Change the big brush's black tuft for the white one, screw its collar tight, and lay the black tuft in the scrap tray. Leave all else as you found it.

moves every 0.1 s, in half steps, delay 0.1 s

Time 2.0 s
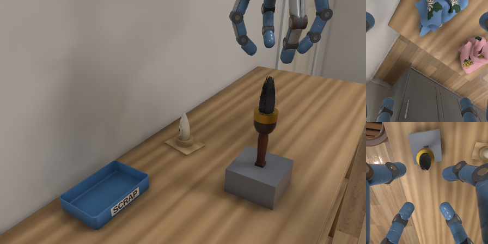C527 R540537394500600500503500600080t500445679i545500679m500545679r455500679e639455428 L398541280500600501568500573196t500610679i610500679m500390679r390500679e450483190

R491522480501562502500t500503499i494500498m500494498r507500498e474504501
R497518488498542501500t500510497i482500493m500482493r518500494e483508501
R502508495498520501500t500503501i501500500m500501500r499500501e492508502
R504502500t500505499i496500499m500496499r504500499e498502501
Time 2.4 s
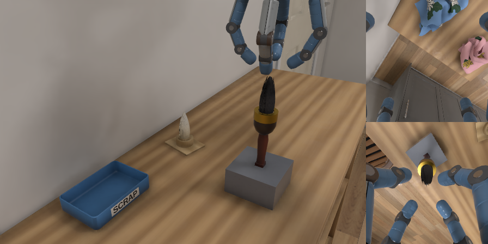C527 R537542390500600500543500590057t500457677i533500676m500533676r467500676e634455428 L398541280500600501568500573196t500610679i610500679m500390679r390500679e450483190

Rt500499501i510500503m500510503r490500503e498502501
Ri506500502m500506502
R502508499500502500500t500498501i503500501m500503501r497500501
R503528501500510500500t500502500i494500499m500494499r506500499
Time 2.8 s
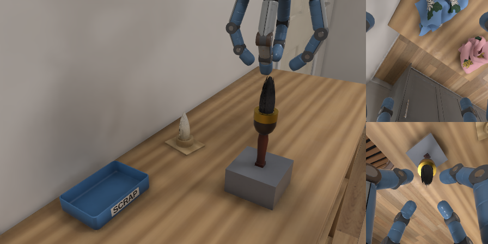C527 R538542390500600500543500590064t500457678i541500678m500541678r459500678e634455428 L398541280500600501568500573196t500610679i610500679m500390679r390500679e450483190

R503550501501520502500t500500501i499500500m500499500r501500500
R500570500501528502500t500503499i496500499m500496499r503500499
R500578500500530500500t500501500i503500501m500503501r497500501e481544507
R501574502500528500500e485538505
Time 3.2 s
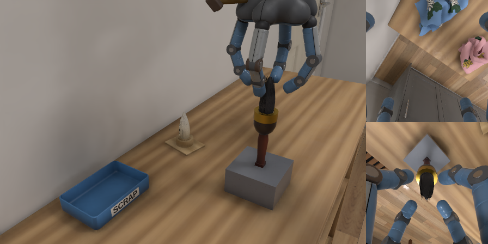C527 R537555390500600500558500582059t500459678i538500678m500538678r462500678e632461429 L398541280500600501568500573196t500610679i610500679m500390679r390500679e450483190

R502562499501524502500t500500501e491536504
R504546498501520502500e490530502
R504528498501512502500
hold
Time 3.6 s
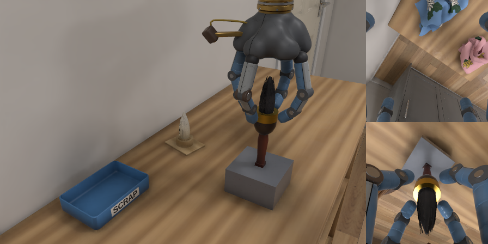C527 R537567390500600500571500571062t500459679i540500679m500540679r460500679e630468430 L398540280500600501568500573196t500610679i610500679m500390679r390500679e450483190

hold
R503498501
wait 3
R506498499
hold
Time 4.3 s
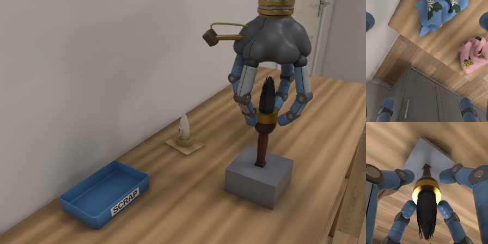C527 R537568391499600500571500570062t500459679i540500679m500540679r460500679e630469430 L398541280500600501568500573196t500610679i610500679m500390679r390500679e450483190

hold
hold
R506500504500498500500t500505500i495500500m500495500r505500500
R511500504500496500500
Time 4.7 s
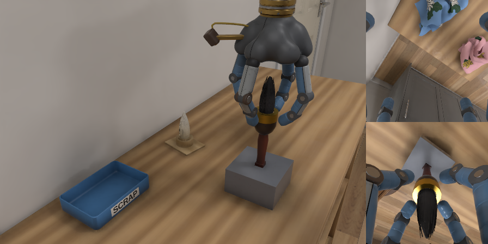C527 R537568391499600500571500570061t500459679i540500679m500540679r460500679e630469430 L398541280500600501568500573196t500610679i610500679m500390679r390500679e450483190

R510498502500496500500t500505500i495500500m500495500r505500500
R504498500500496500500t500505500i495500500m500495500r505500500
R503498501500494500500t500505500i495500500m500495500r505500500
R503500501500494500500t500505500i495500500m500495500r505500500
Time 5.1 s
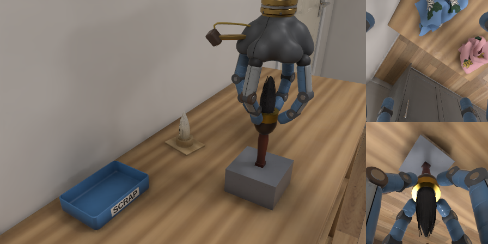C527 R538568391499600500569500573048t500467679i534500679m500534679r466500679e631469430 L398541280500600501568500573196t500610679i610500679m500390679r390500679e450483190

R503500501500494500500t500500499i495500500m500495500r505500500
R504500500500494500500i495500500m500495500r501500500
R504500500500484500500t500509496i490500495m500490495r511500495
R504500498500470500500t500517493i480500489m500481489r521501489
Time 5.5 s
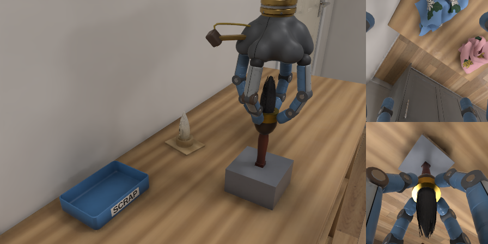C527 R538568391500600500564500576044t500467679i530500680m500530680r468499680e631469430 L398541280500600501568500573196t500610679i610500679m500390679r390500679e450483190

R504500498500442500500t500523489i472500483m501473484r530502483e498498501
R504498500500416500500t500521490i473498485m503473485
R505498502500404500500i474496485r529503484e493494499
R505498502500404500500r529503484
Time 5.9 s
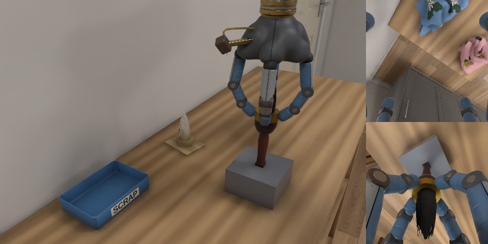C527 R538568391500600500521500598040t500470678i529501678m499529678r470499678e631469430 L398541280500600501568500573196t500610679i610500679m500390679r390500679e450483190

R505498502500404500500e496494500
R504498500500404500500
R504498500500404500500i472499485m499473485r527500485e493496499
R504498500500404500500
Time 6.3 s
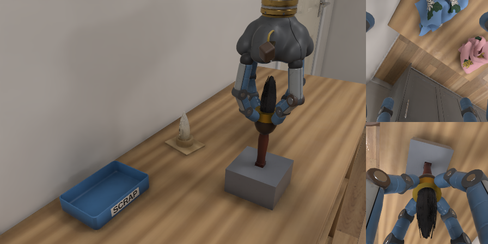C527 R539568391500600499451500587040t500470678i530499678m502529678r471501678e631467430 L398541280500600501568500573196t500610679i610500679m500390679r390500679e450483190

R503498501500404500500e496496500
R504498500500406500500
R504498500502406499500e488496499
R503498501502404499500
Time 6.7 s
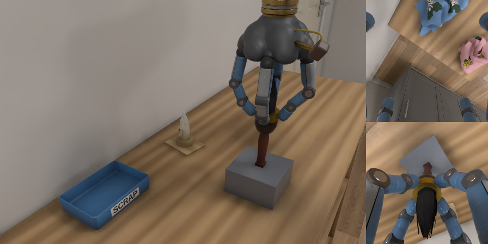C527 R539568392500600499405500533040t500470678i530500678m501529678r471501678e631466430 L398541280500600501568500573196t500610679i610500679m500390679r390500679e450483190

R503498501500404500500e493496499
R504498500500406500500
R504498500502406499500i472499484m498473485r527499485e491496500
R503498501502404499500
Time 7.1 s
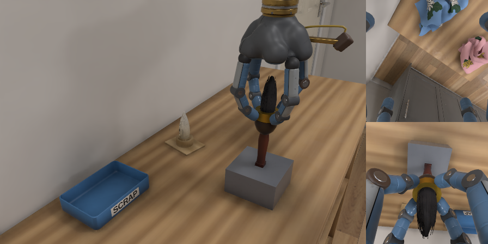C527 R538568392500600499408500462040t500470678i530500678m501529678r471501678e631466429 L398541280500600501568500573196t500610679i610500679m500390679r390500679e450484190

R503498501502404499500e491496500
R505498502500404500500
R505500502500404500500e490496498
R505500502502406499500
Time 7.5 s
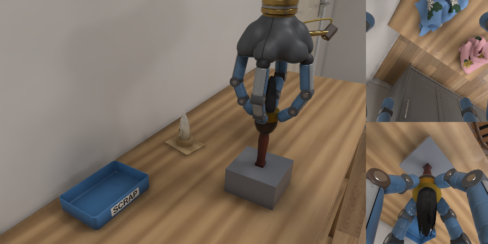C527 R538568392500600500457500410040t500470678i530500678m501529678r471500678e631465429 L398541280500600501568500573196t500610679i610500679m500390679r390500679e450483190

R505500502502406499500
R504500500502406499500e491502500
R504498500502404499500
R505498502500404500500e490498498
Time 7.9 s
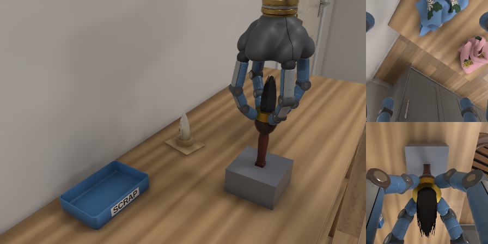C527 R538568391500600501527501404040t500470678i530500678m500529678r471500678e631464429 L398541280500600501568500573196t500610679i610500679m500390679r390500679e450483190

R505498502500406500500
R503498501502406499500e488496499
R503498501502404499500
R504500500502404499500e488498499
